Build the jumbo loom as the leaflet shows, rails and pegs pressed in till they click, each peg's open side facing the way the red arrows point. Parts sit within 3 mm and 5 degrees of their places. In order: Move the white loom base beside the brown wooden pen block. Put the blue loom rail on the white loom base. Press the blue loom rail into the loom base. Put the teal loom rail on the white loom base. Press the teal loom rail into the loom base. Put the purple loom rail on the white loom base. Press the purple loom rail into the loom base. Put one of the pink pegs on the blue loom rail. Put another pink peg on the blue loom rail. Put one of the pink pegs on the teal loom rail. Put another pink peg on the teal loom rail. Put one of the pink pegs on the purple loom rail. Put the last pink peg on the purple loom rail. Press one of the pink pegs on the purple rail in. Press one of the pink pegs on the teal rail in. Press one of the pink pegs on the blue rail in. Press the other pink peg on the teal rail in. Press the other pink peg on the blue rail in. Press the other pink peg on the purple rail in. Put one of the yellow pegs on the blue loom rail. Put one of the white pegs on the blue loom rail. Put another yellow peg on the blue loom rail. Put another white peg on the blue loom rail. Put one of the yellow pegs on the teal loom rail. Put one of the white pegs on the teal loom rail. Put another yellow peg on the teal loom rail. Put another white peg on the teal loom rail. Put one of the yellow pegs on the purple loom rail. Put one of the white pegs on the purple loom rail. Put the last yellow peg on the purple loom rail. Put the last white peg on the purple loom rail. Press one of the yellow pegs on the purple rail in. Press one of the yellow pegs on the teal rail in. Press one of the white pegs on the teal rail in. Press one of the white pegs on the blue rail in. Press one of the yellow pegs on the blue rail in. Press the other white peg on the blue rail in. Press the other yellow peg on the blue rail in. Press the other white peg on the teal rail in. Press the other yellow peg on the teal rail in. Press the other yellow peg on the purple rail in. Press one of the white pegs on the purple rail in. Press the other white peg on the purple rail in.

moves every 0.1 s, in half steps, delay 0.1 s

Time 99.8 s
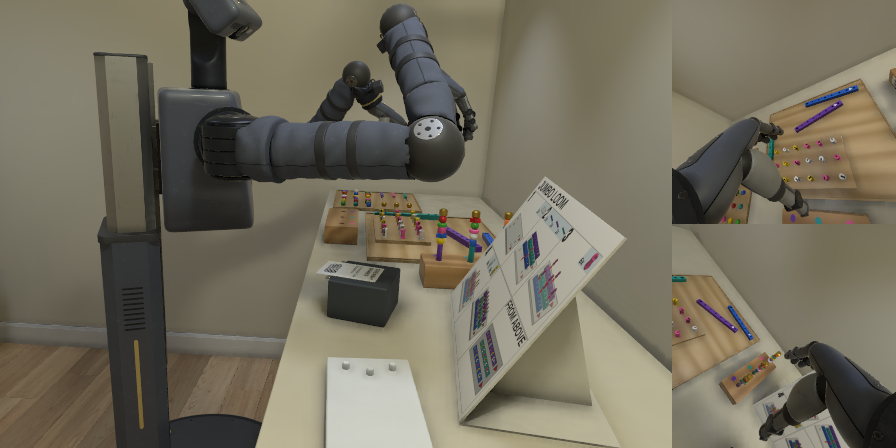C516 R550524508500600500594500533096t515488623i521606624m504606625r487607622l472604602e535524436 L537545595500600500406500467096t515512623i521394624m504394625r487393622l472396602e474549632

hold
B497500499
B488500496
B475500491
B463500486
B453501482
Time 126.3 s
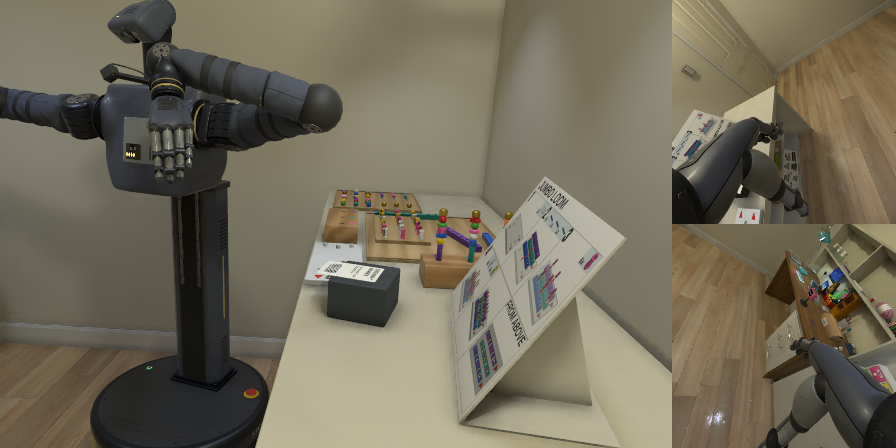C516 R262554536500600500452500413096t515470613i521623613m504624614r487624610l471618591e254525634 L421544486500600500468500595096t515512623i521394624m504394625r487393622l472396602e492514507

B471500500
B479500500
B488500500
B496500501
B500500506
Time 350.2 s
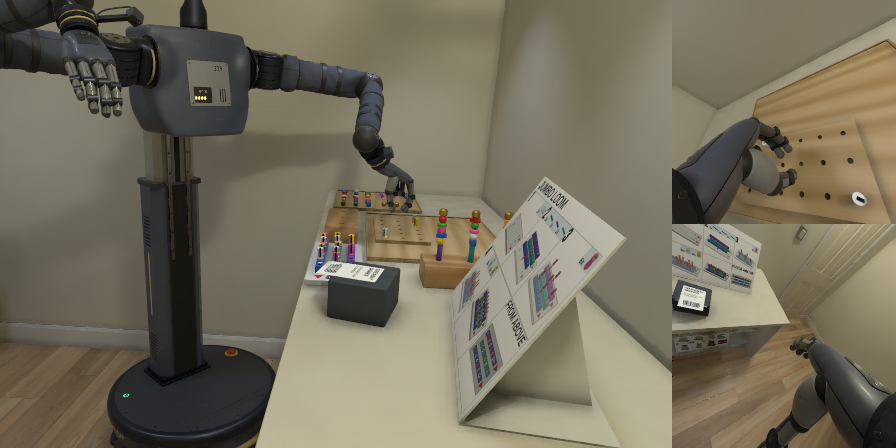C516 R400518472500600500559500419096t515470613i521623613m504624614r487624610l471618591e308488506 L549585608502600499408502460023t515472624i524434625m506435625r490459566l479461559e524502669

L558500586501476502500
L551506577501478502500
L537524555500480503500
L524540532498482501500
L513542513500486500500e508508481
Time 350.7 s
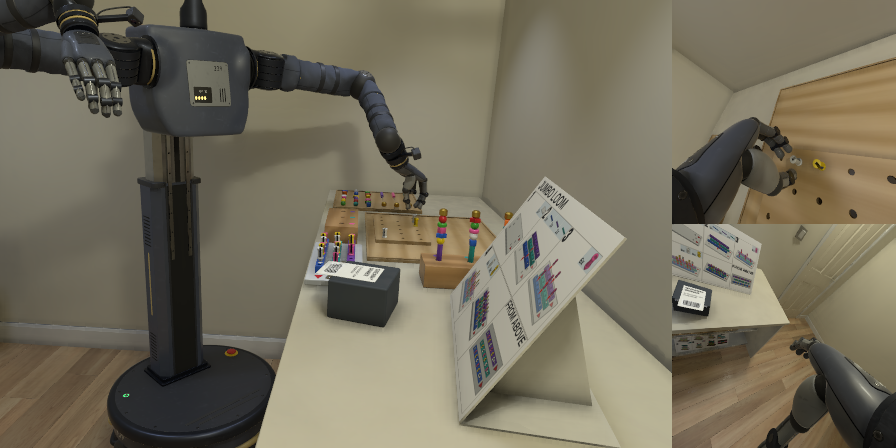C516 R400518472500600500559500419096t515470613i521623613m504624614r487624610l471618591e308488506 L561589628500600499419499442023t515472624i524434625m506435625r490459566l479461559e519501681

L504536505500490500500
L500520500500494500500
hold
hold
hold
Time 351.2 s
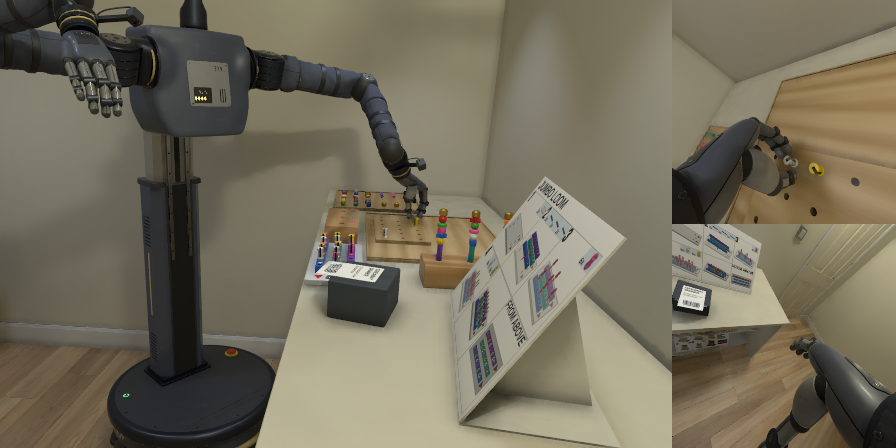C516 R400518472500600500559500419096t515470613i521623613m504624614r487624610l471618591e308489506 L563595629500600499423499437023t515472624i524434625m506435625r490459566l479461559e521503678

L500506497
L502510496t500495500i500504500m500503500
L500508497i500505500m500504500
Lt500495500i500505500m500504500
L500500500t500495500i500505500m500504500
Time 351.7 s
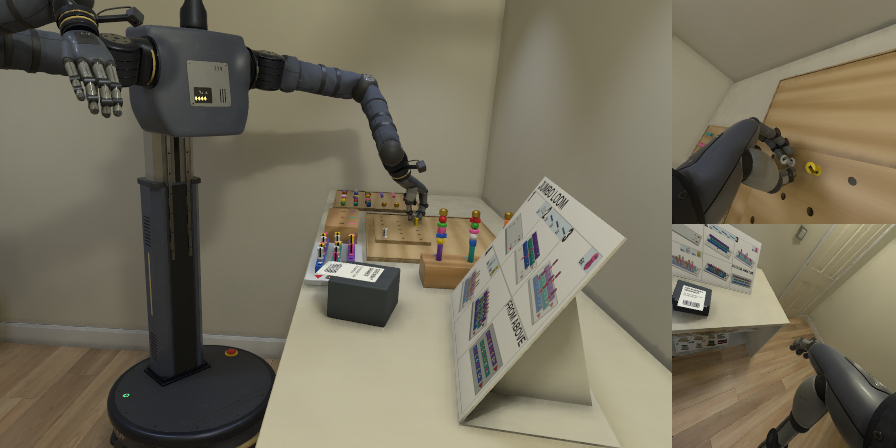C516 R400518471500600500559500419096t515470613i521623613m504624614r487624610l471618591e308489506 L563596628500600499423499437015t515468624i524438625m506438625r490459566l479461559e521504677

Lt500495500i500505500m500504500
Lt500495500i500506500m500504500
Lt500495500i500506500m500504500
Lt500500499i499506500m500502500
Lt500496498i499502499m500501499
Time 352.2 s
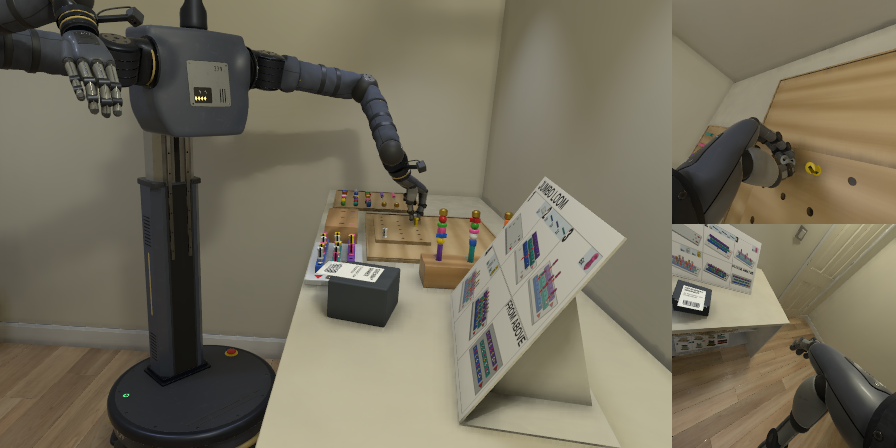C516 R400518472500600500559500419096t515470613i521623613m504624614r487624610l471618591e308489506 L563596628500600499423499437004t515463625i525445626m506443626r490459566l479461559e521504676

Lt501491497i499503498m500503498r500500498l500500498
Lt501492498i499501498m500502499r500500497
L500492500i499502499l501500497
L499480498t501495499r500500497
L500464497500504500500r500500497l501499498
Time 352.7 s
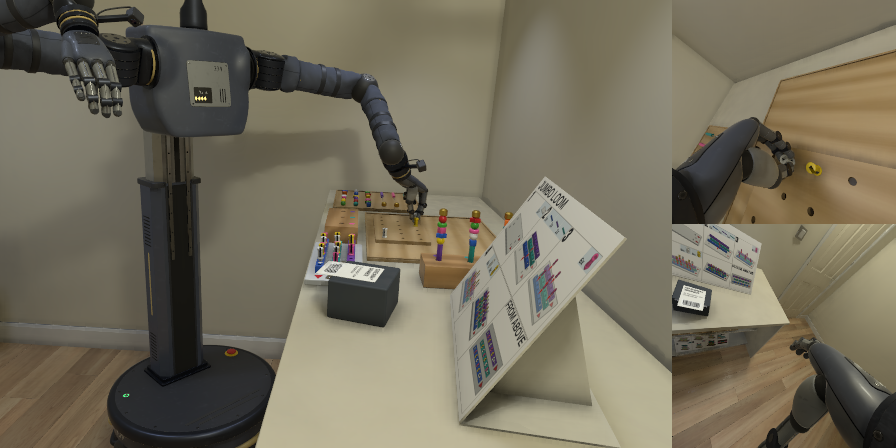C516 R400518472500600500559500419096t515470613i521623613m504624614r487624610l471618591e308489506 L563595628500600499423499437003t515462624i524445626m507442625r490460563l479461557e521504677

L499450496500508500500m500503499r500500497l500500498
L495440486502512499500
L486442475502516499500r500499498l500499498
L472460451500516500500
L459482430500516500500e516496465
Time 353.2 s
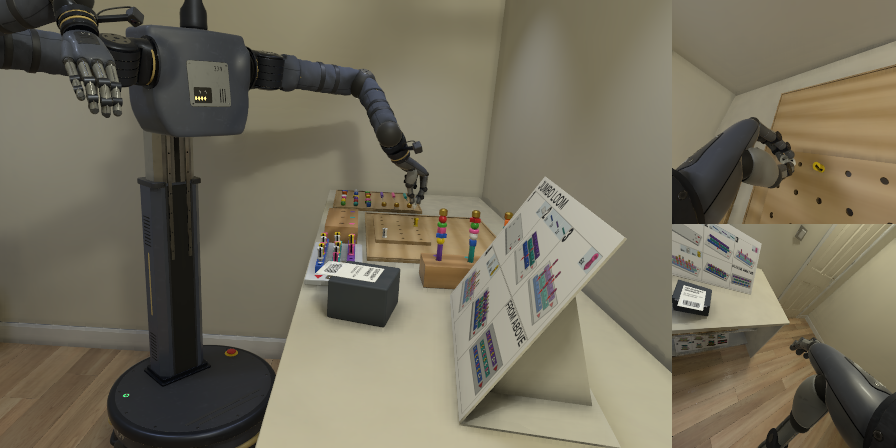C516 R400518472500600500559500419096t515470613i521623613m504624614r487624610l471618591e308489506 L561582624501600500417500445003t515462624i524445626m507442625r490459559l479460554e519500681

L448496416500518500500e523498445
L442502408500518500500
L440500402500518500500
L441496399500520500500
L442494401500520500500
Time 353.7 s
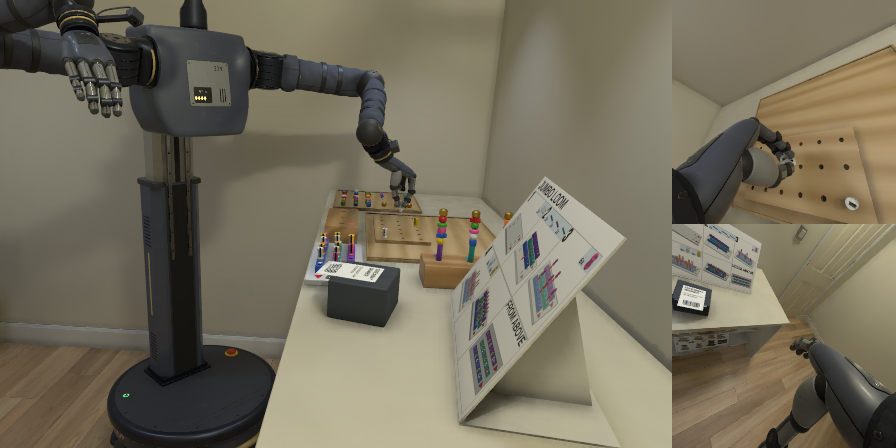C516 R400518472500600500559500419096t515470613i521623613m504624614r487624610l471618591e308488506 L547580600501600500409501459003t515462624i524445626m507442625r490459559l479459553e525501666

L440496405500520500500e512506413
L441498409500520500500e507504414
L444498410500518500500e502506413
L444500407500518500500
L443500400500520500500
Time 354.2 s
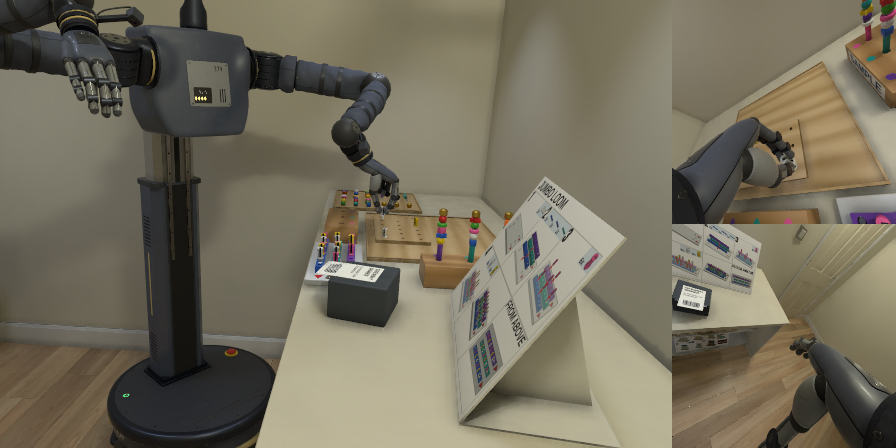C516 R400518472500600500559500419096t515470613i521623613m504624614r487624610l471618591e308489506 L531579574501600500403501476003t515462624i524445626m507442625r490459559l479459553e528504643

L442500401499520498500
L440498405499518498500e479506410
L441500409498518501500m499504498e474504414
L448506416498518501500e472508423
L461524439500516500500e475518444
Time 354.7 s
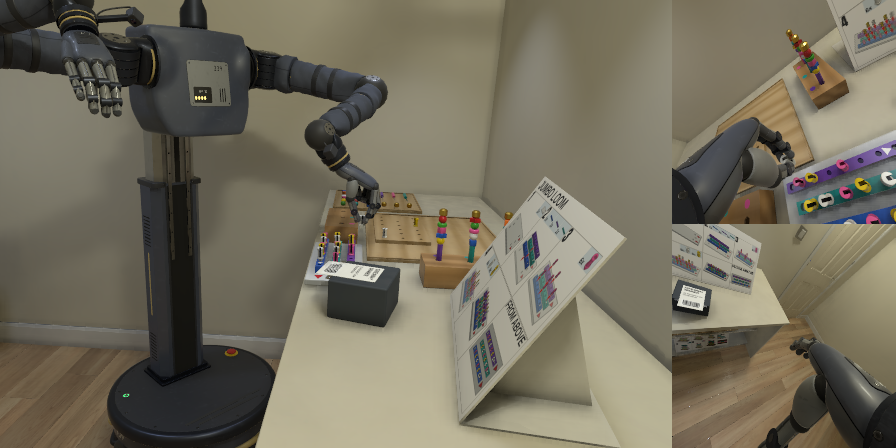C516 R400518471500600500559500419096t515470613i521623613m504624614r487624610l471618591e308488506 L518579551502600500400501492003t515462624i524445626m506442625r490459559l479459553e523507618

L475538461499514498500e479522463
L488544481499512498500t500494498r499499499
L496540495499510498500i499504499
L498522501t500493498l500500499
L500508503r500499499
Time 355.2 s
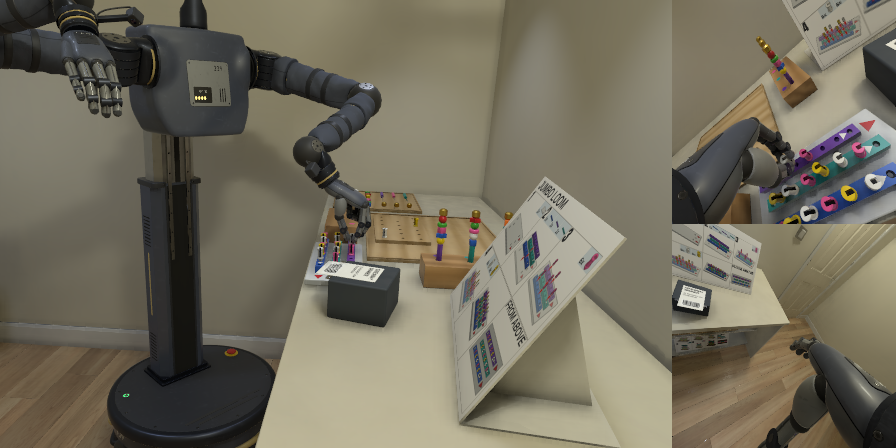C516 R400518472500600500559500419096t515470613i521623613m504624614r487624610l471618591e308488506 L511589541502600500400502505002t515462624i524445626m506443625r490458558l479459553e519512609

hold
L500500500
hold
L500502500498496501500
L502506499497492500500
L500508500
